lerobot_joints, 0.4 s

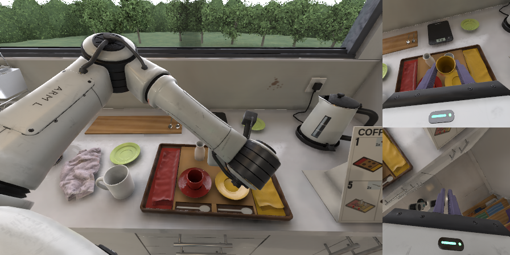R joints 68 77 -57 140 87 -99 78, 326 -302 148, 14 -5 -99, -31 -95 0, 10. L joints 105 13 -111 117 -123 94 -55, 495 78 153, 67 24 -70, 34 -94 0, 57. Torso joints 395. Base. Head 26 39. Camera 147 37 525, 70 34 -63, 44 -90 0
{"right_j1.pos": 67.8, "right_j2.pos": 77.3, "right_j3.pos": -57.4, "right_j4.pos": 139.9, "right_j5.pos": 86.8, "right_j6.pos": -99.1, "right_j7.pos": 78.2, "right_grip.pos": 8, "left_j1.pos": 104.9, "left_j2.pos": 13.4, "left_j3.pos": -110.6, "left_j4.pos": 116.6, "left_j5.pos": -122.8, "left_j6.pos": 94.1, "left_j7.pos": -54.6, "left_grip.pos": 44, "t1.pos": 394.6, "forward.pos": 0.0, "left.pos": 0.0, "turn_left.pos": 0.0, "pan.pos": 25.8, "tilt.pos": 39.0}

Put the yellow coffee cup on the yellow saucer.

{"right_j1.pos": 67.8, "right_j2.pos": 77.4, "right_j3.pos": -57.4, "right_j4.pos": 139.9, "right_j5.pos": 86.8, "right_j6.pos": -99.0, "right_j7.pos": 78.2, "right_grip.pos": 8, "left_j1.pos": 100.0, "left_j2.pos": 7.2, "left_j3.pos": -113.4, "left_j4.pos": 113.5, "left_j5.pos": -127.1, "left_j6.pos": 93.6, "left_j7.pos": -50.4, "left_grip.pos": 41, "t1.pos": 394.6, "forward.pos": 0.0, "left.pos": 0.0, "turn_left.pos": 0.0, "pan.pos": 25.8, "tilt.pos": 39.0}
